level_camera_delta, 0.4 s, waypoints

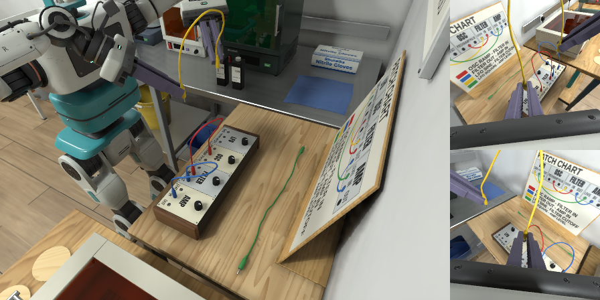R -127 342 569, 76 64 12, 16 0 -99, 10. L -39 342 730, 22 64 -74, -96 0 -28, 10. Base. Camera 657, -3 69 72, 100 4 0

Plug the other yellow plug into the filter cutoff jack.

R502501499500500500490 L502501499500500500490 B489500501
